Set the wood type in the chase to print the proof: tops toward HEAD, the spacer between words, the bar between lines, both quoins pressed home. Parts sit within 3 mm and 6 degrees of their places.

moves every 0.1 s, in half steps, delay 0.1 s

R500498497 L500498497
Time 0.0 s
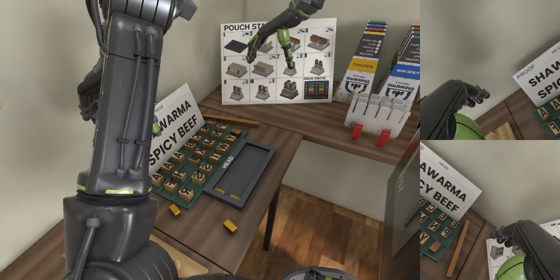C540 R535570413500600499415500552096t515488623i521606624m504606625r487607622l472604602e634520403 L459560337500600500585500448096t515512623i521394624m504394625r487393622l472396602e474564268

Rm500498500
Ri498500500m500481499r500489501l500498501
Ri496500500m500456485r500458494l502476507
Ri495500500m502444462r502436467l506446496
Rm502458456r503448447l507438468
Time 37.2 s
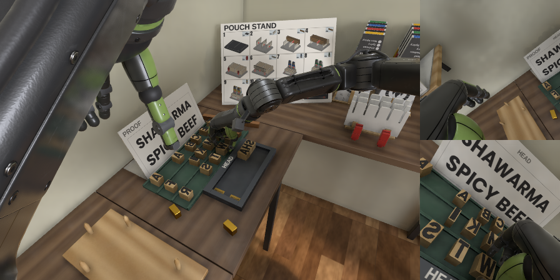C540 R499621386496600502415495552016t515526624i515570625m507544574r490540567l478539560e596574398 L473541306500600500585500448096t515512623i521394624m504394625r487393622l472396602e468533233

Rt500502500i500497500r500500499
Rt500509498i501491498m500500498r500500497l501500498
Rt501515496i502485496m500500497
Rt502516495i503484495m500500497r500500497l501500497
R501488499t502517495i503483495m500500497r500500497l501500497
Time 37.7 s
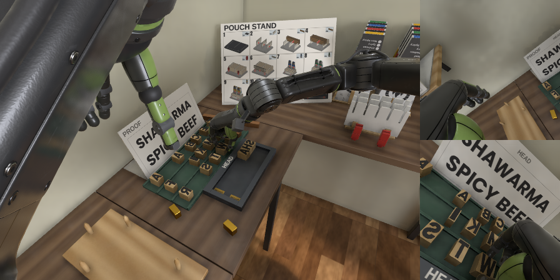C540 R499621386496600502415495552013t515528624i515568625m507544572r490540564l479539558e596574398 L473541306500600500585500448096t515512623i521394624m504394625r487393622l472396602e468533233

R500470497m500500497r500500497
R500460497m500500497r500500497l501500498
R503458495m500500497r500500497l500500498
R511466488
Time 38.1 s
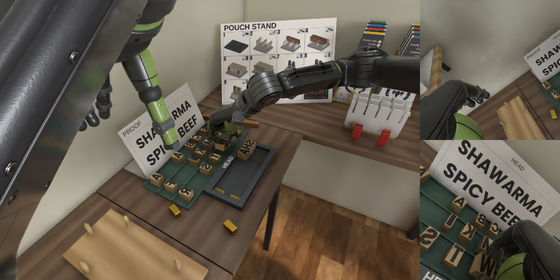C540 R500615385496600502415495552012t515528624i516567625m507544568r490540560l479539555e596571398 L473541306500600500585500448096t515512623i521394624m504394625r487393622l472396602e468533233

R520478474m500500497r500501497l500500498
R529488461
R537494448t502517495m500500497l500501498
R537500448
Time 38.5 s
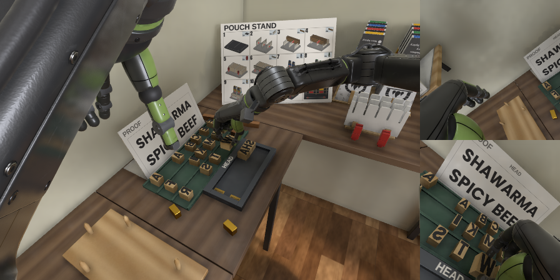C540 R504612379496600502415495552012t515528624i516567625m507544565r490541558l479539553e597571399 L473541306500600500585500448096t515512623i521394624m504394625r487393622l472396602e468533233

R532508455m500501498r500501499
R525514468
R514520480l500501499
R506518489r499501499e500500500
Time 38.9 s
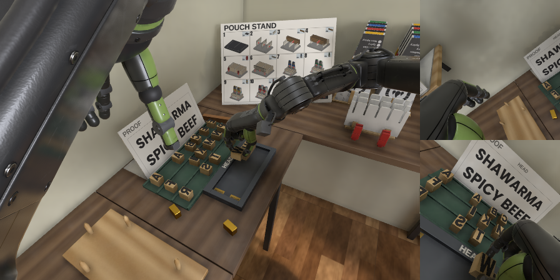C540 R511614371496600502415495552013t515528624i516567625m507545563r490541557l479540552e599573398 L473541306500600500585500448096t515512623i521394624m504394625r487393622l472396602e468533233

Re499498501
hold
hold
hold
R503510503500502500500
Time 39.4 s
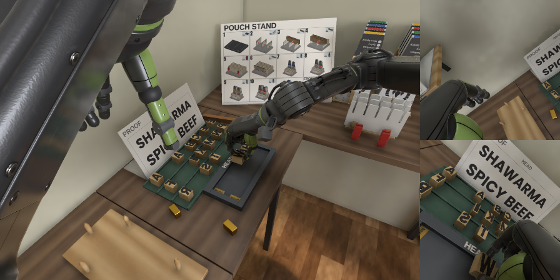C540 R511616370496600502415495552013t515528624i516567625m507545563r490542556l478541551e599573398 L473541306500600500585500448096t515512623i521394624m504394625r487393622l472396602e468533233

R505520506500506500500
R504520507
R501514507
R501510504
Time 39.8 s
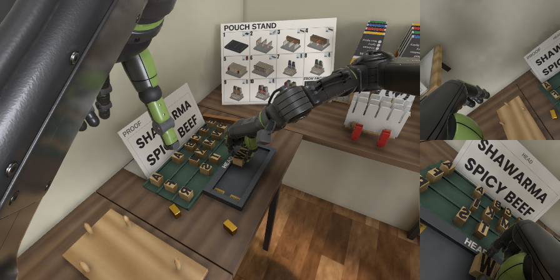C540 R511619372496600502416495554013t515528624i516567625m507545563r490542556l478541551e600575398 L473541306500600500585500448096t515512623i521394624m504394625r487393622l472396602e468533233

R503504503
R501500501
hold
hold
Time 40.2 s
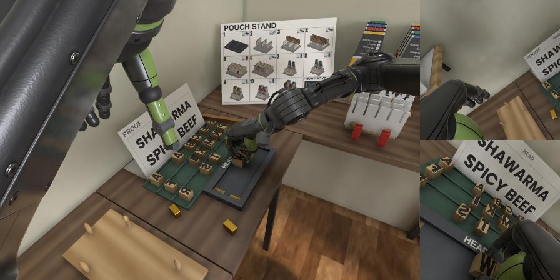C540 R511621373496600502416495554013t516528624i516567625m507545563r490542556l478541551e601575398 L473541306500600500585500448096t515512623i521394624m504394625r487393622l472396602e468533233

Rt502513497i501488497r500501500
Rt500504499i500496499
Rt500499500i500501500r500499500
Rt500497500i501503500r500499500
Rt500495500i501505500
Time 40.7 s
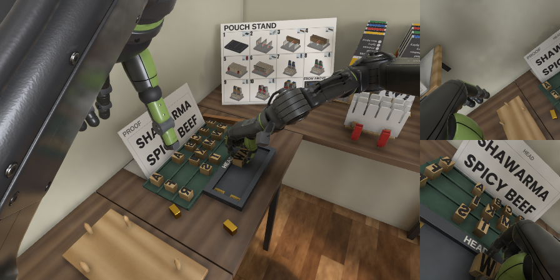C540 R511621373496600502416495554016t516526624i516569625m507545563r490542556l478541551e601575398 L473541306500600500585500448096t515512623i521394624m504394625r487393622l472396602e468533233

Rt500492500i500507500m500499505r500500503l500500503
Rt499494500i499504500m500499506r500499504l500499503
Rm500500506r500499508l501498506
R500494497m500500506
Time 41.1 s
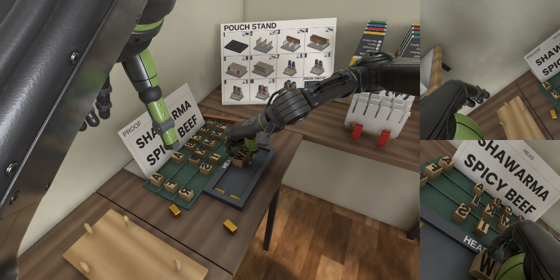C540 R511621373496600502416495554025t515519624i516575625m507544568r490541559l478541554e601575398 L473541306500600500585500448096t515512623i521394624m504394625r487393622l472396602e468533233

R500480497m500500505l500500503
R499466499m500500504r500500502l500500502
R487466501r500500502l500500502
R467474502
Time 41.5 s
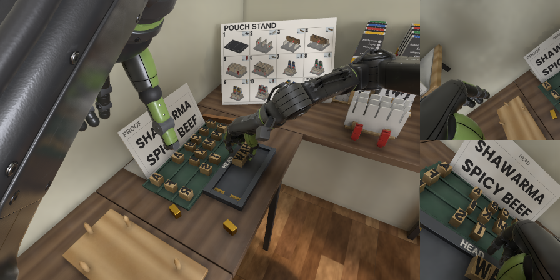C540 R511617373496600502416495554025t515519624i515575625m507544573r490540565l478539558e601574398 L473541306500600500585500448096t515512623i521394624m504394625r487393622l472396602e468533233

R440478505
R420478509
R410482510500498500500e424496487
R407490510e423494483
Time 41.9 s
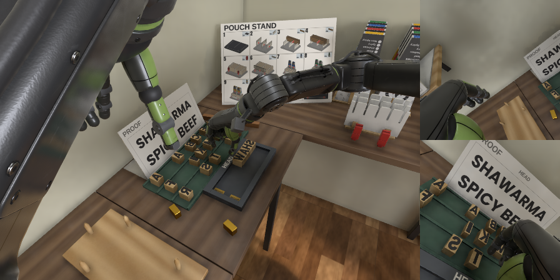C540 R496612374496600502416496554025t515519624i515575625m507544574r490541566l478539559e589574397 L473541306500600500585500448096t515512623i521394624m504394625r487393622l472396602e468533233

R407496510e423498477
R409502509501498501500e427500471
R417508509
R429512510
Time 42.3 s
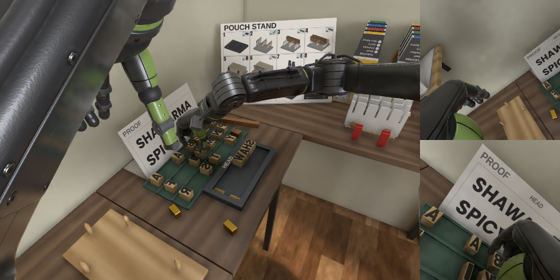C540 R476612377497600502415496552025t515519624i515575625m507544574r490541566l478539559e573573392 L473541306500600500585500448096t515512623i521394624m504394625r487393622l472396602e468533233

R450518507
R470518502
R487512501
R499504501
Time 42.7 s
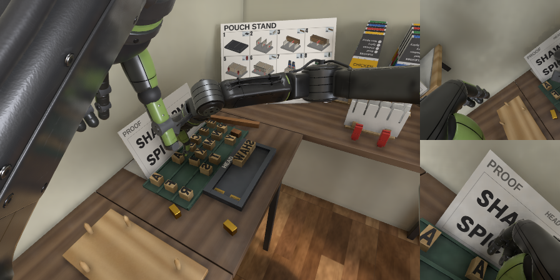C540 R466616378497600502415496552025t515519624i515575625m507544574r490541566l478539559e563574386 L473541306500600500585500448096t515512623i521394624m504394625r487393622l472396602e468533233

hold
hold
R501508499t500503500i500497500
R503518500t500505500r500500499
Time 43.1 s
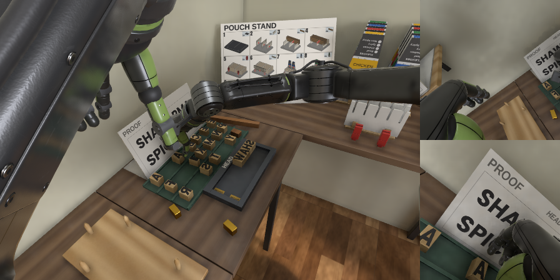C540 R466617378496600502415495553025t515519624i515574625m507544574r490541566l478539559e563575386 L473541306500600500585500448096t515512623i521394624m504394625r487393622l472396602e468533233

R503520500t500503500r500499500
R500516500t500505499i500496499r500500499
R501508499t500499500i500501500r500500501
Rt500506499i500495499r500500499
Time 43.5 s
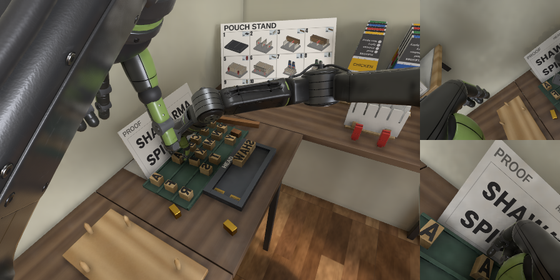C540 R466621378496600502415496552018t515524624i516570625m507544574r490540566l478539559e564576385 L473541306500600500585500448096t515512623i521394624m504394625r487393622l472396602e468533233

Rt501511498i501490498m500500497r500500497l501500497
Rt501515497i501486497
R500498500t500495501i500503501m499500501r500500501l500500501
Rt500499501i500502501
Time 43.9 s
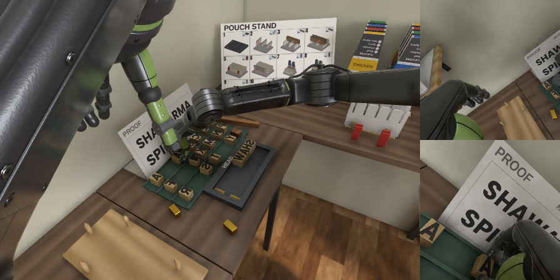C540 R466621378496600502415495553014t515527624i515568624m507544571r490540563l479539557e564576385 L473541306500600500585500448096t515512623i521394624m504394625r487393622l472396602e468533233

R501498499t500506499i500495499m500500501r500500501l500500501
Rt501515496i501487497m500500497r500500497l501500497
Rt501517495i502484496l501501497
R501494499i502484496m500500497r500500497
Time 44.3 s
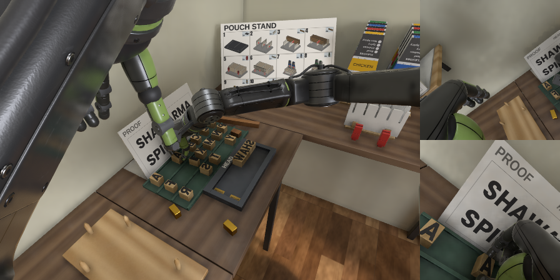C540 R466621378496600502415495553013t515528624i515568625m506544571r490540564l479539557e564576385 L473541306500600500585500448096t515512623i521394624m504394625r487393622l472396602e468533233

R501478499m500500497r500500497l501500498
R501462499m500500497l500500498
R506458498t501515496m500500497r500500497l500500498
R512462495m500500497r500501497l500500498
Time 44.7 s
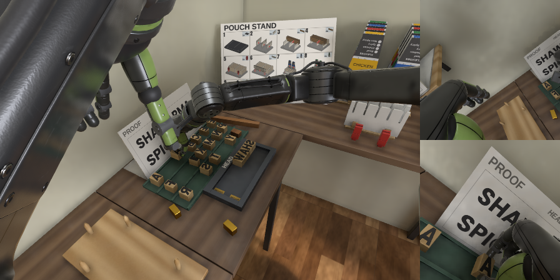C540 R466616378496600502415495553013t515528624i515568625m506544568r490540560l479540555e563575386 L473541306500600500585500448096t515512623i521394624m504394625r487393622l472396602e468533233

R528472486e516488515
R545480476m500500497r500501498l500501498e527494519
R563488468e540502521
R574492463e544506520
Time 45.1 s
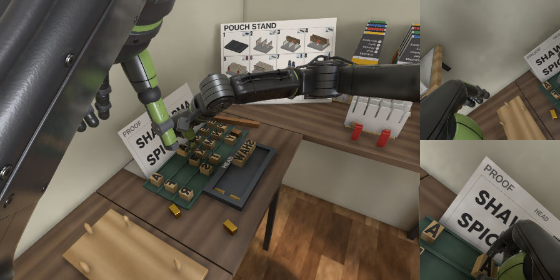C540 R473611374496600502415495553013t515528624i515568625m506544564r490541558l479540552e567573389 L473541306500600500585500448096t515512623i521394624m504394625r487393622l472396602e468533233

R577496461m500501499r500501499l500501499e546506518
R577498461
R575502461499498499500
R573506459r499501499
